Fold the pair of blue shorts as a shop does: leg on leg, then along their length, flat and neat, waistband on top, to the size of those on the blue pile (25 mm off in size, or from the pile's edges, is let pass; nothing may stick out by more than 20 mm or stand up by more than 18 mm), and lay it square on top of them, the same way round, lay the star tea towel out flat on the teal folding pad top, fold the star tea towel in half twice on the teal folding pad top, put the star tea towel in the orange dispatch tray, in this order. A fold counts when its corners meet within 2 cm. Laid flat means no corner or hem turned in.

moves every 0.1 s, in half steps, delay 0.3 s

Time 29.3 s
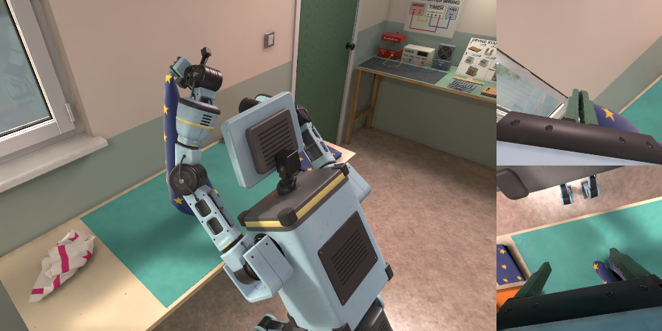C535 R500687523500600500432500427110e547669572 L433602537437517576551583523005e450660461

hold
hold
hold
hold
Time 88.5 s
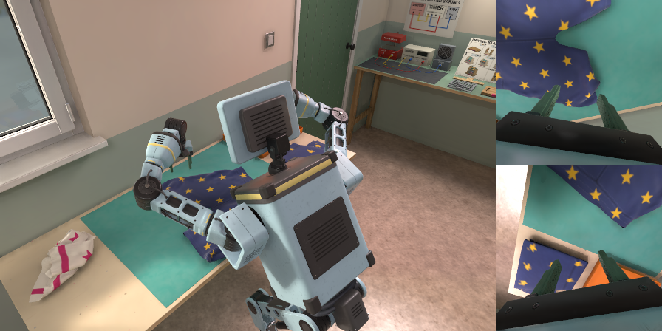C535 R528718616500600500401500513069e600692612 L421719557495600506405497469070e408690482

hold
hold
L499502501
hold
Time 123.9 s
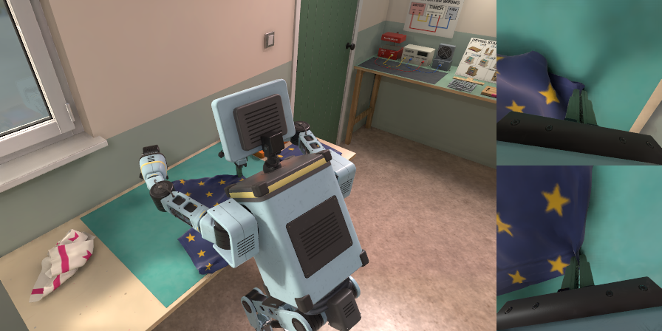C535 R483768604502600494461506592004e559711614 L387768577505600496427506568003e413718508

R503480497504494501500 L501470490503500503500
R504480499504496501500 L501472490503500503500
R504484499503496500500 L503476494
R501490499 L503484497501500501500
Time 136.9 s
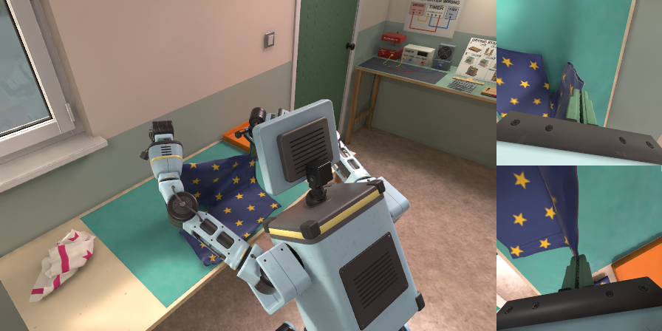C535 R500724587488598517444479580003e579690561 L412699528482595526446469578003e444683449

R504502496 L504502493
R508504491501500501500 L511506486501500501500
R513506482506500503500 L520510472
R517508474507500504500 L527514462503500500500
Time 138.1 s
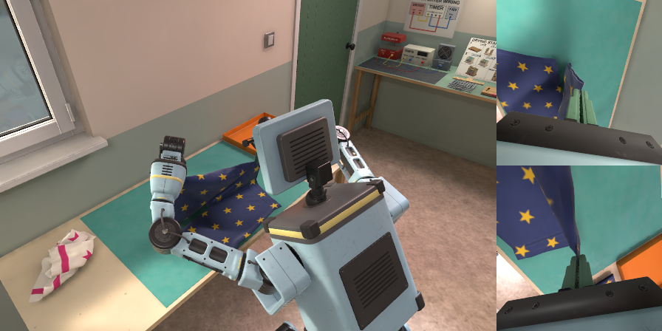C535 R507727577483595525446470578003e591692566 L422705512479593529446464576003e434690429

R515516479506500503500 L525524460
R514520480504500501500 L522530463499500499500
R513524479503500503500 L520536466
R515524479503500503500 L520538469
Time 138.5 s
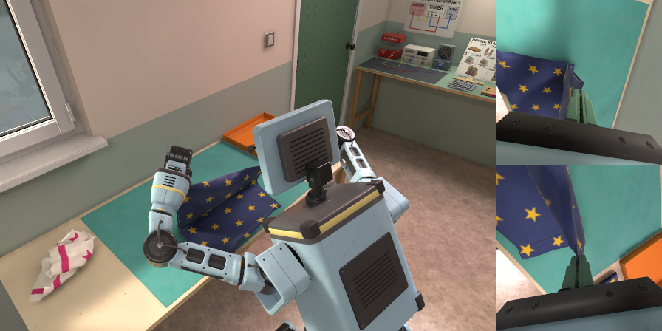C535 R511730572480594529447465577003e597693567 L428709503478593531447462576003e431693419

R515524479504500501500 L522536469499500499500
R515522479504500501500 L525536469
R515520479503500503500 L524538467497500497500
R518520479503500503500 L524538467
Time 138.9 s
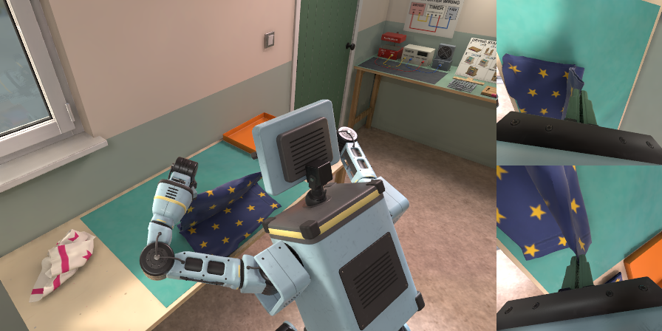C535 R514735567478593531447462576003e600695568 L433717496479593530447463576003e430697411

R517522477504500501500 L524538467e501510467
R515522479504500501500 L522536469499500499500
R514522480503500503500 L520538469496500499500
R513526482 L521542470
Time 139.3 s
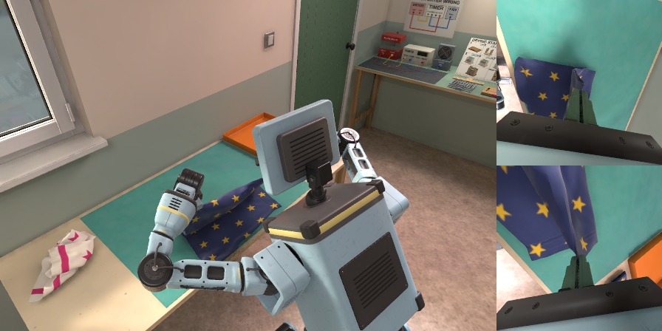C535 R518739563477591534448459575003e603697569 L438725489480594529446465577003e430701405

R510526482501500501500 L520540472497500497500
R510526482504500501500 L520538472496500496500
R511526483 L521540470
R513526484503500503500 L521542470496500499500
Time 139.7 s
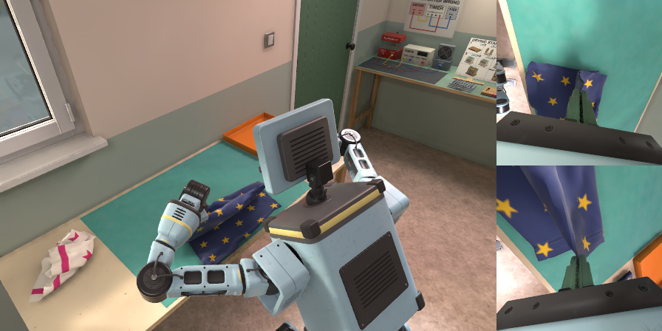C535 R521744558475590535449457574003e605698570 L443733483481594527446467577003e430703398

R513524482e507504501 L522544469497500497500
R513522482501500501500 L521542470496500496500e505510472
R508516486503500500500 L514534474
R506510491 L507520484
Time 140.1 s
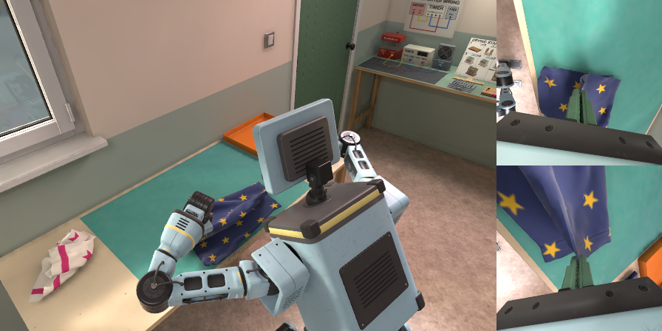C535 R523750555474589538449454573003e605701570 L447742476483595525446470578003e431707393

L504512493
R501502499 L501502499
hold
hold
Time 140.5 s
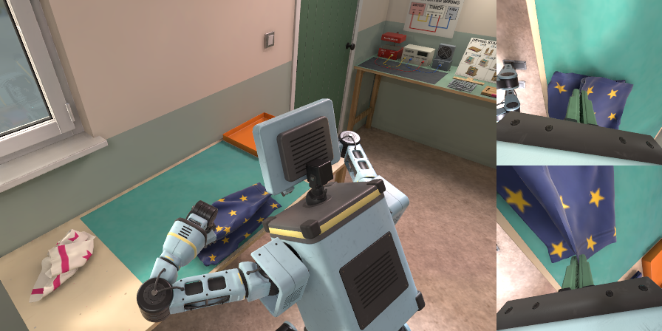C535 R525753552474588539449453572003e605701570 L450749472484596523445472579003e432709388

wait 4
R501502499501500501500 L501504496499500499500
R503506497 L504510493496500499500
R504510493501500501500 L508518489494500497500
R504514490503500503500 L513524484493502496500
R504518487 L515526481491502494500
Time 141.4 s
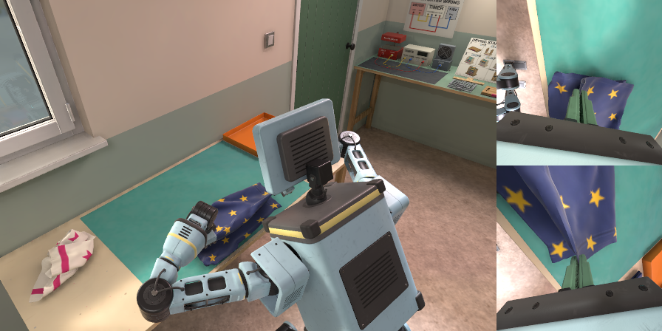C535 R525754552473588539450453572003e605701570 L450749471484596523445472579003e432709388

R504518487503500503500 L514524483493500496500
R504518490503500503500 L513526484493500496500
R503518491503500503500 L514526483493500496500
R506518491504500501500 L514526483493500496500
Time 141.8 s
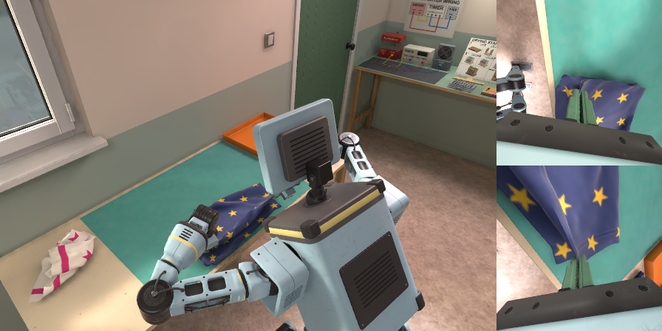C535 R526757550472587540450451572003e605703570 L453754468487598518445478581003e432710387

R507516490504500501500 L511528486494500494500
R504514493503500503500 L508522489496500496500
R503510494 L504514490
L503506494
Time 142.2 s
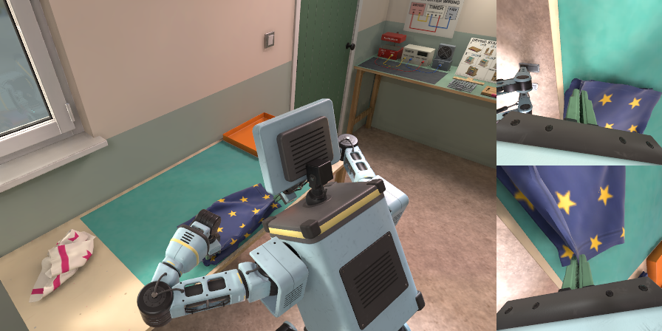C535 R527761548471586542451449570003e604705571 L456759465490599513444484581003e432712387

L500502497499500499500
hold
L500500500
hold
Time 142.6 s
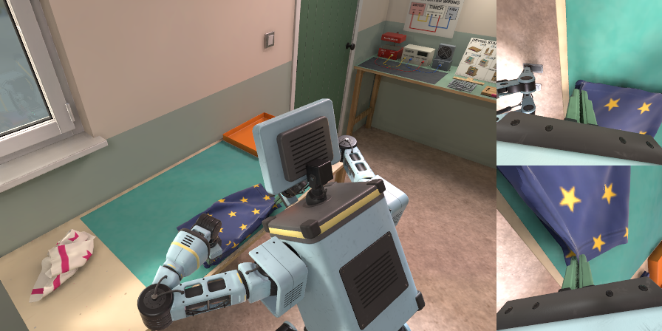C535 R527763547470585543452447570003e604707571 L457763463492599511444486582003e432713385

L501500499
L504500496497500500500
L508500494494500497500
L514500489490500493500
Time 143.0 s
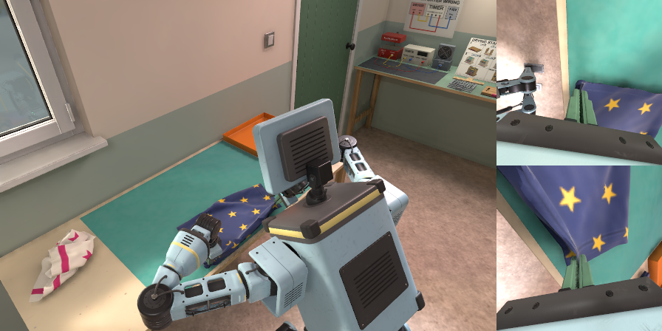C535 R527763547470585543452447570003e604707571 L457763463493599511444487582003e432713386

L518502484487500490500
L520502483486500492500
L520502486486498492500
L515502490490498493500
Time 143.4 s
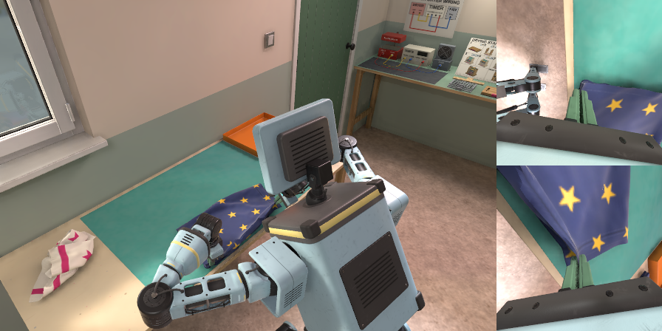C535 R527763547470585543452447570003e604707571 L459763461496600506443493582003e432713387

L510500493493500496500
L504500496
hold
hold
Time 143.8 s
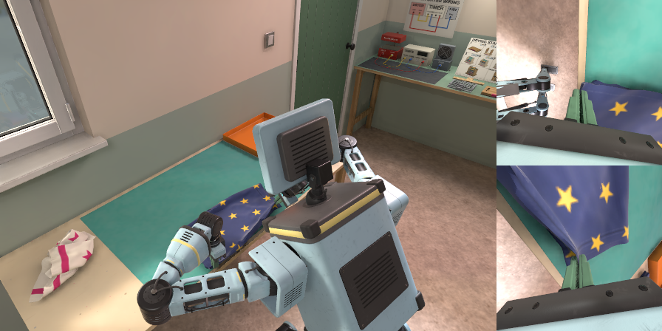C535 R527763547470585543452447570003e604707571 L463763459501600498443503582003e431713389

R500500500501500501522 L500500500500500500523
hold
hold
hold
hold
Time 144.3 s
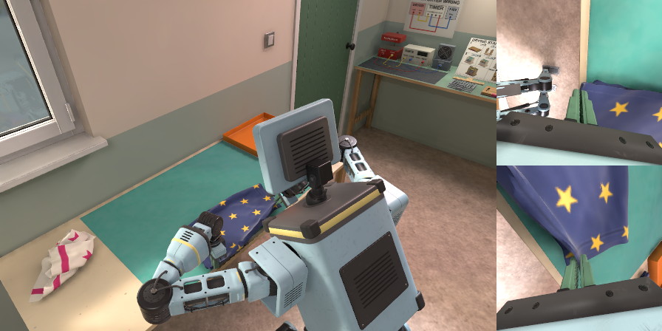C535 R527763547469585543452447570013e604707571 L463763458501600497443504582003e431713390

hold
hold
R500494497499500499505 L500494500
R503486494496500496508 L500486500500500500508
R506476491493500493500 L497472500
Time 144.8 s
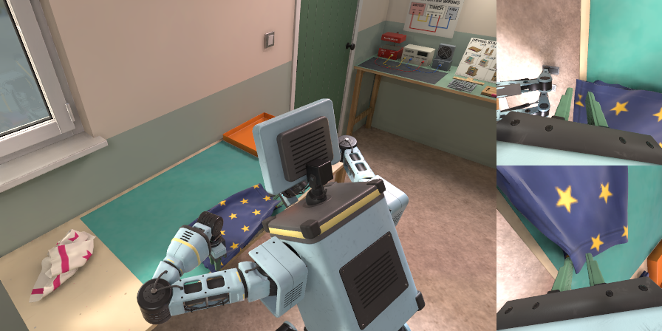C535 R527763547469584544452446570025e604707571 L463763458501600497443504582026e431713390

R510468487490500493506 L499464501500500500505
R511464486490498493500 L500460500
R510462487489500492508 L497456503500500500509
R501454493486506492500 L489450514501506499500
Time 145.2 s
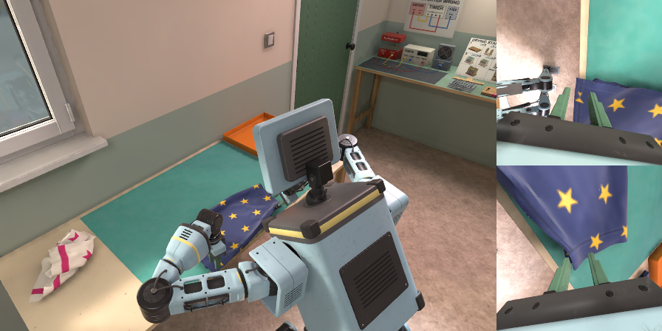C535 R528759545472587540450451572038e604705571 L463759458501600497443504582038e431712390

R491446497480512492509e496484496 L478444528503512500509e496474521
R484442496477514492500e487470493 L469440537501516501500
R482438493476516493509 L465438541501518501509
R480434492476518493500 L464436543503518500500
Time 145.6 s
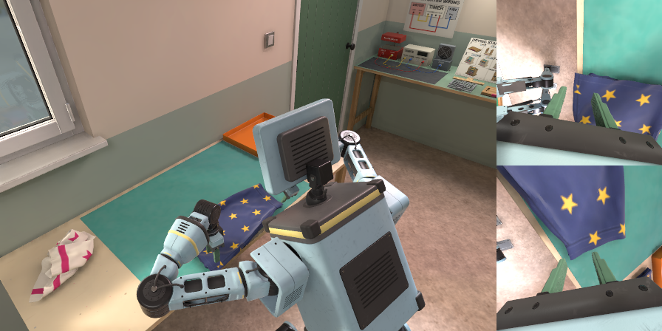C535 R529749543478592532450461577053e605700570 L461749460502600497445503584054e431709391

R479438493476518493505 L462440544504518501504
R477448495479520493500 L462448544503518503500e499474535
R477456495482522493500 L466456543501518501500
R476466493487526493500 L468464541501518501500
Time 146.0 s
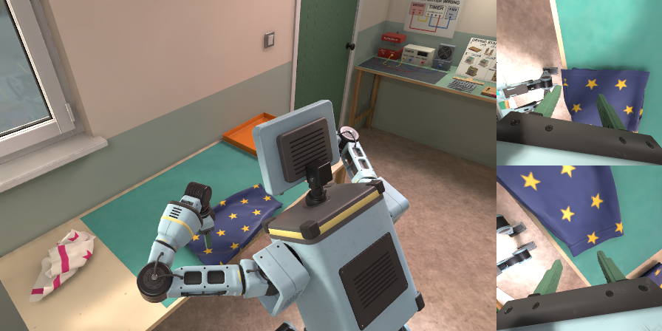C535 R525736542486598517458478588070e601694568 L454735469501600499457501590070e430704399

R474472492491528494500 L471470541500518500500e502480535
R473472493494530494500 L473470541500518500500e506470534
R474470492493530496500 L475468543501518501500
R476470490491530494500 L475470543501518501500
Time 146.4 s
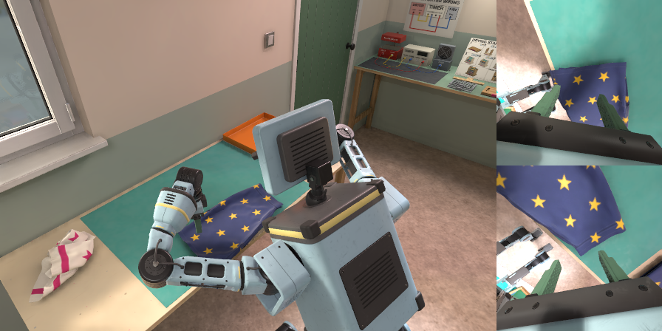C535 R520727540494600507474492596070e594690566 L446726478500600500469500595070e430700407

R476468493493528496500 L476472541500516500500e507476535
R480478495496522496500 L479480530500512500500
R489486494497514497500 L486486520501508501500e507480513
R494494497499508499500 L492494509
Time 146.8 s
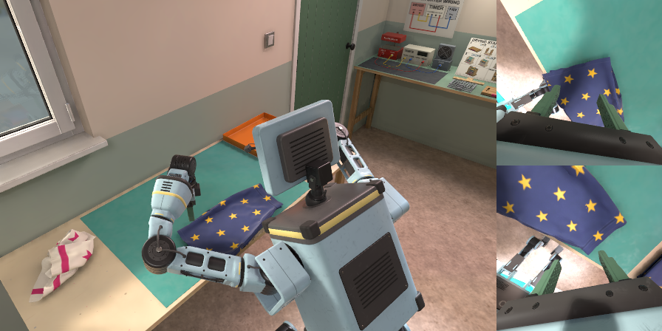C535 R515721538499600502496498600070e587686562 L441720487501600500483500598070e431695415

L497496503501502501500
hold
hold
R496504493500504500500 L503504511500506500500
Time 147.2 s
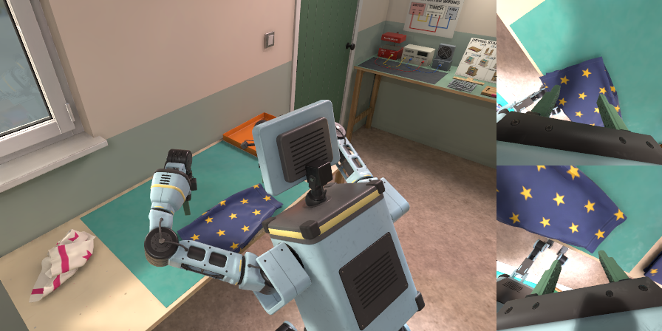C535 R513718537501600500505500600070e583684560 L438717491500600500487500599070e432691419

R490508485500510500505 L506510523500512500505
R484514473500516500500 L513516538500520500500
R483516463499522501500 L517522548500528500500
R480518458499526501500e479492487 L520522554500532500500
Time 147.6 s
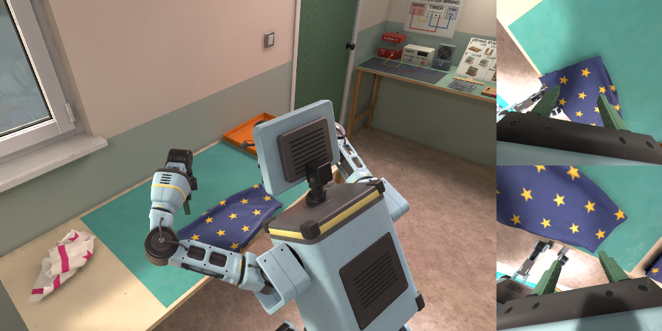C535 R512718536501600500508500600070e583683560 L439717492500600500491500600070e432691420

R477520458500526500500 L520522556500532500500
R474520458500526500500 L520520556500532500500
R474522458500526500500 L520522554500534500500
R473520456500526500500 L519520552500534500504e516500547
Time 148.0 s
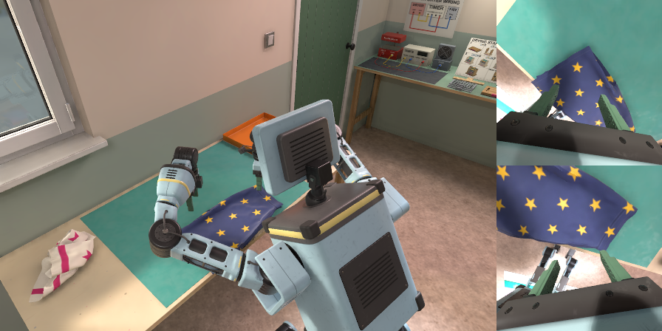C535 R508722529500600500524500597075e579683558 L442722503500600500512500599075e433692429

R471520455500526500505 L516520552501532501503
R474520455499526501500 L517520554501532501500
R477520455499526501500 L519524555500532500500
R478528456500526500497 L523532551500532500500
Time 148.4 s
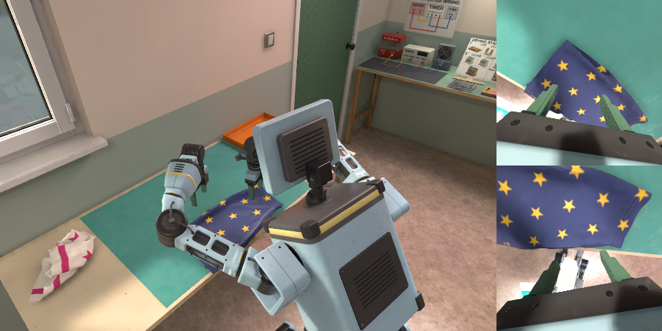C535 R502726519501600500543500590075e572682554 L446726514500600499536500593079e436692440

R476540456500528500500 L527540546500532500500
R473550456500528500500 L530548541501532501500
R473552459500528500500 L533552538501532501500
R471554461500528500500 L537556534500532500500e516518530
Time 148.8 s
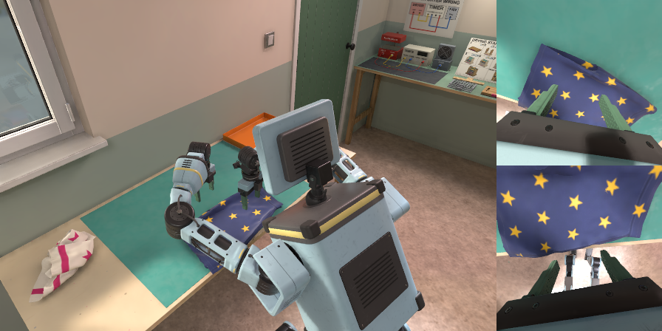C535 R497732510500600500560500580077e565682549 L450732526500600499557500582078e440695450

R470554462499528501500 L537554531500532500500
R479552470501522501500 L527548524500524500500
R490546482501512501500 L516544515501514499500
R497542492 L506540508
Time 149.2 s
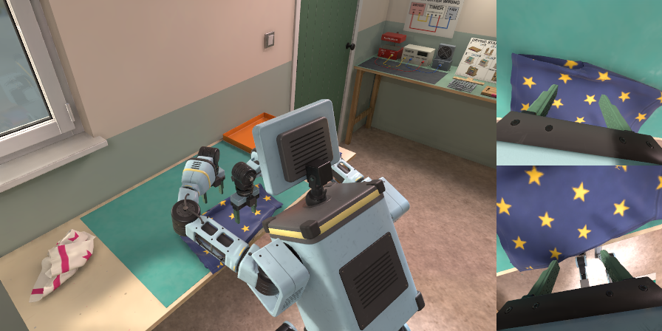C535 R491743501501600500575500566077e557686544 L458744534500600499575501566078e444699458

R501540499499502501500 L500536503
R501542501 L499534501
R501542501500500500500e496514501 L500532500
R501532499 L501526501
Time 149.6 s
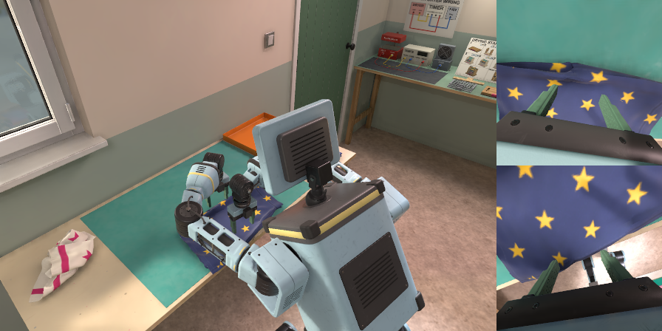C535 R489753497500600500581500559077e552690541 L461753537500600500581500559078e445704462

R500520497 L500518500
R500510500
R500504500 L500502500
hold
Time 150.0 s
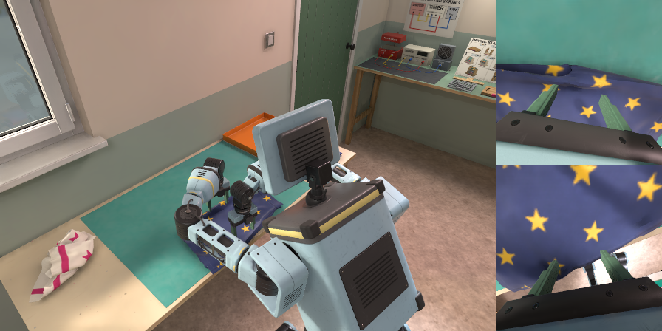C535 R490761497500600500581500559077e552693542 L461759537500600500581500559078e445708462

hold
R499502501 L500504500
R499506501 L499510501
R496512501 L499518499
R494516503 L499522499
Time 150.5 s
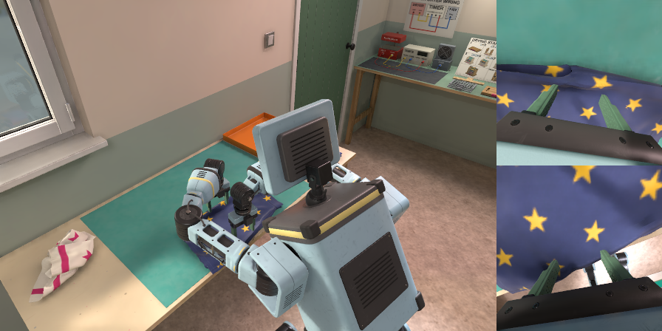C535 R490762497500600500581500559077e551694542 L461760537500600500581500559078e445708462

R497518503 L497522500
R499518501 L499520501501502501500
R499512501 L499516501
R500508503 L499512499
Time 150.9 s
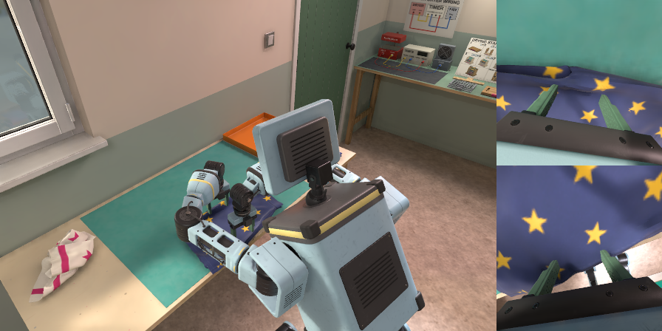C535 R489764498500600500581500559077e551695542 L460763537500600500581500559078e444710461

R500504503 L499508499
hold
hold
hold
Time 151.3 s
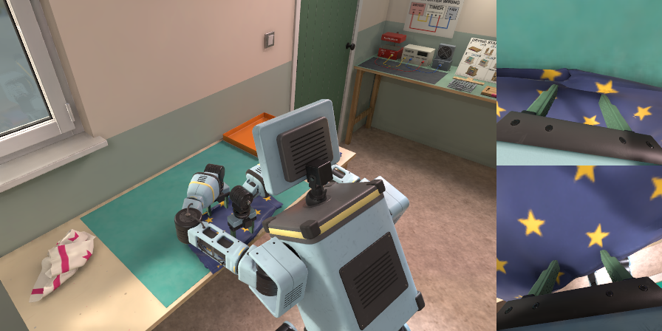C535 R489767498500600500581500559077e551697542 L460767537500600500581500558078e444712461

hold
R500504500 L500504500
R500506500 L500508500
R500508500 L500508500
R500508500 L500508500
R500508500 L500508500
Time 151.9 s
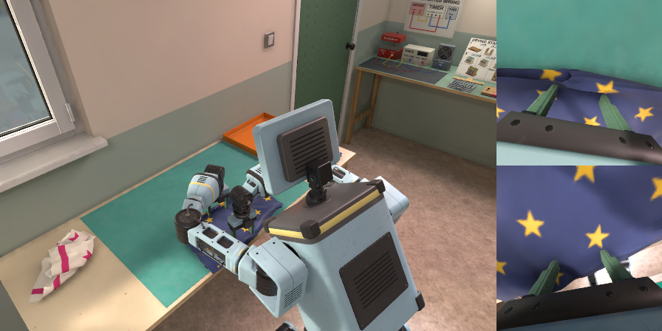C535 R489767498500600500581500559077e551697542 L460767537500600500581500558078e444712461

R500508500 L500508500
hold
hold
L500508500
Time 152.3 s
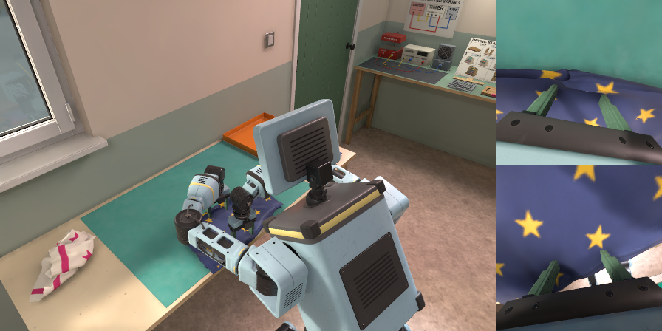C535 R489768498500600500581500559077e550698542 L460768537499600501581500558078e444713461

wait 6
R500508500500500497493 L500508500499500499492
hold
L500510500
hold
R500506500500500500492 L500508500500500500493
hold
